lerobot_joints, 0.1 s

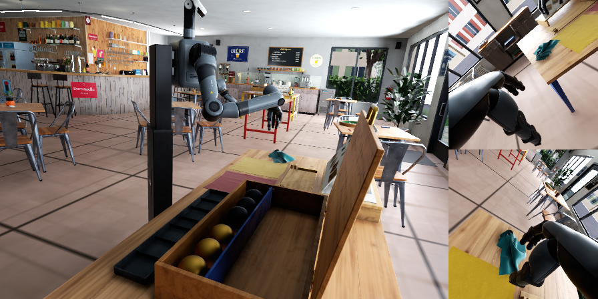R joints -7 29 12 108 -127 76 142, 471 -273 215, 0 0 -100, 82 57 0, 60, tips 17 9 124, 27 85 125, 6 85 125, -13 40 67. L joints 63 95 -105 132 36 -15 38, 442 228 222, 0 0 -100, -71 71 0, 89, tips 17 6 124, 28 -100 125, 6 -100 125, -13 -40 66. Torso joints 813. Base. Camera -436 -1618 495, 40 88 -26, 91 -40 6
{"right_j1.pos": -6.8, "right_j2.pos": 28.7, "right_j3.pos": 11.9, "right_j4.pos": 107.9, "right_j5.pos": -126.8, "right_j6.pos": 75.5, "right_j7.pos": 141.8, "right_grip.pos": 62, "right_thumb_x.pos": 17.0, "right_thumb_y.pos": 8.8, "right_thumb_z.pos": 124.0, "right_index_x.pos": 27.0, "right_index_y.pos": 85.1, "right_index_z.pos": 124.6, "right_middle_x.pos": 5.6, "right_middle_y.pos": 84.8, "right_middle_z.pos": 124.7, "right_ring_x.pos": -13.1, "right_ring_y.pos": 40.2, "right_ring_z.pos": 66.7, "left_j1.pos": 63.0, "left_j2.pos": 95.0, "left_j3.pos": -105.2, "left_j4.pos": 131.8, "left_j5.pos": 36.0, "left_j6.pos": -15.1, "left_j7.pos": 38.4, "left_grip.pos": 93, "left_thumb_x.pos": 16.6, "left_thumb_y.pos": 6.2, "left_thumb_z.pos": 123.8, "left_index_x.pos": 28.4, "left_index_y.pos": -99.5, "left_index_z.pos": 124.6, "left_middle_x.pos": 5.6, "left_middle_y.pos": -99.9, "left_middle_z.pos": 124.6, "left_ring_x.pos": -13.1, "left_ring_y.pos": -40.3, "left_ring_z.pos": 66.5, "t1.pos": 813.4, "forward.pos": 0.0, "left.pos": 0.0, "turn_left.pos": 0.0}

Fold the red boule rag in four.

{"right_j1.pos": -6.8, "right_j2.pos": 28.7, "right_j3.pos": 11.9, "right_j4.pos": 108.0, "right_j5.pos": -126.8, "right_j6.pos": 75.5, "right_j7.pos": 141.9, "right_grip.pos": 63, "right_thumb_x.pos": 17.1, "right_thumb_y.pos": 8.1, "right_thumb_z.pos": 124.2, "right_index_x.pos": 26.9, "right_index_y.pos": 85.0, "right_index_z.pos": 125.1, "right_middle_x.pos": 5.6, "right_middle_y.pos": 84.5, "right_middle_z.pos": 124.0, "right_ring_x.pos": -13.1, "right_ring_y.pos": 40.1, "right_ring_z.pos": 66.8, "left_j1.pos": 62.9, "left_j2.pos": 95.1, "left_j3.pos": -105.2, "left_j4.pos": 131.8, "left_j5.pos": 35.9, "left_j6.pos": -15.0, "left_j7.pos": 38.5, "left_grip.pos": 93, "left_thumb_x.pos": 16.7, "left_thumb_y.pos": 5.6, "left_thumb_z.pos": 123.7, "left_index_x.pos": 28.1, "left_index_y.pos": -98.7, "left_index_z.pos": 124.6, "left_middle_x.pos": 5.6, "left_middle_y.pos": -100.1, "left_middle_z.pos": 124.6, "left_ring_x.pos": -13.3, "left_ring_y.pos": -39.9, "left_ring_z.pos": 66.1, "t1.pos": 813.4, "forward.pos": -0.2, "left.pos": 0.0, "turn_left.pos": -7.3}
